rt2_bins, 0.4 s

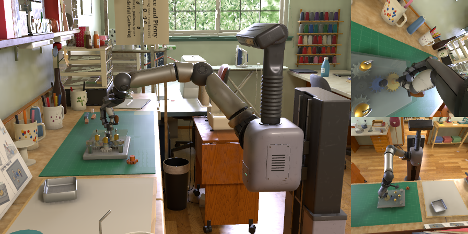R 594 -337 92, -5 0 -100, 68 -73 -3, 11, tips 12 26 104, 20 49 105, 5 50 106, -9 36 47. Base. Camera 428 1219 496, -6 -97 -23, -100 6 0

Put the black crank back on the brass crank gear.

0 129 127 127 115 121 127 255 128 128 128 128 128 128 128 128 128 128 128 128 128 128 128
